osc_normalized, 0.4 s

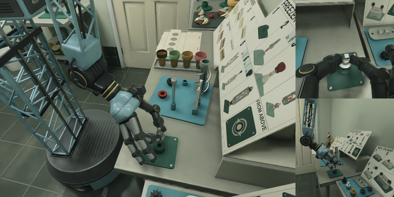R 607 -344 110, 72 -24 -66, -30 -95 2, 12, tips 0 -17 175, 30 95 176, 0 18 177, -30 95 176. Camera 655 -671 588, -15 69 -71, 99 13 -8

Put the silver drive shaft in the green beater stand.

[-0.015, -0.005, -0.057, 0.000, 0.000, 0.000, 1.00, 0.000, 0.000, 0.000, 0.000, 0.000, 0.000, 0.000, 0.000, 0.000, 0.000, 0.000, 0.000]
